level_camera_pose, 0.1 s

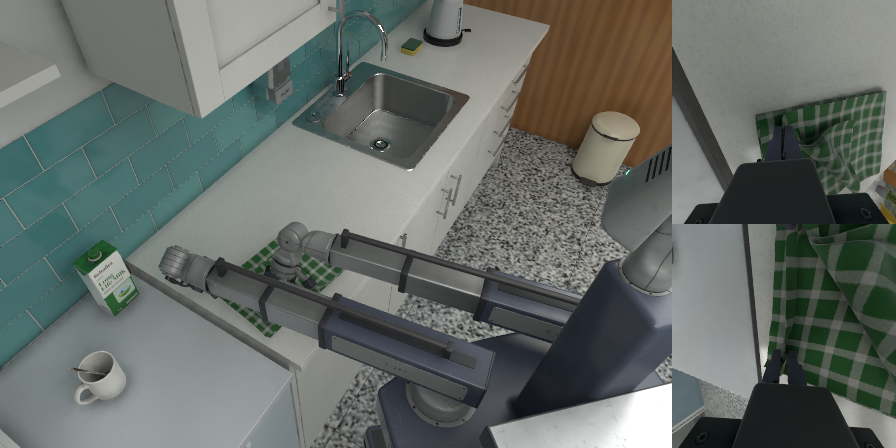R -173 1097 683, -30 89 -35, 58 46 67, 9. L -298 1098 779, 27 89 37, 59 -46 67, 3. Camera 1123, 0 74 67, 100 0 0
R457774421470589465558546567009 L425775445527589537559454567003

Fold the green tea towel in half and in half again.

R457774420470589465558546567021 L425774445527589537559454567000
